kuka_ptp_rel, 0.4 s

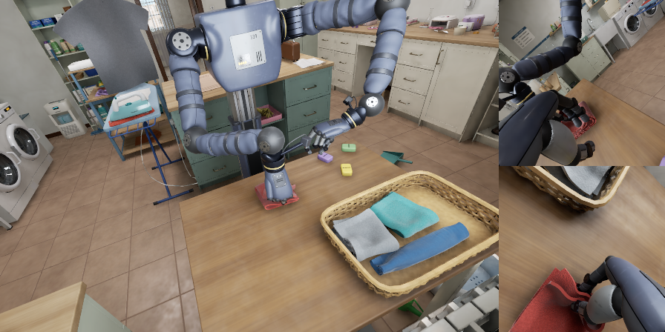R joints 35 12 -39 85 28 -102 41, 498 -91 40, -54 4 -84, 84 -7 -54, 0, tips 15 35 125, 22 49 125, 8 49 125, -10 43 56, -22 42 51. L joints 99 34 -146 95 14 41 46, 421 91 103, -9 -36 -93, 24 90 -37, 29, tips 15 -25 124, 24 -69 126, 7 -69 125, -10 -40 66, -22 -39 59. Torso joints 817. Base. Camera 1017 -300 584, -78 19 -59, 34 93 -15

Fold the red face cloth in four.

R: PTP_REL {A1 0.42, A2 -0.03, A3 0.20, A4 0.01, A5 0.16, A6 -0.43, A7 -0.12}
R: GRIP(7.2)
R: SET_thumb({thumb_x -2.9, thumb_y -28.6, thumb_z 11.6})
R: SET_index({index_x 4.6, index_y 23.0, index_z 6.5})
R: SET_middle({middle_x 1.3, middle_y 20.3, middle_z 7.2})
R: SET_ring({ring_x 0.4, ring_y -1.6, ring_z 8.3})
R: SET_little({little_x 0.3, little_y -1.5, little_z 7.0})
L: PTP_REL {A1 0.05, A2 0.06, A3 -0.01, A4 0.13, A5 -0.02, A6 -0.08, A7 -0.03}
L: GRIP(29.3)
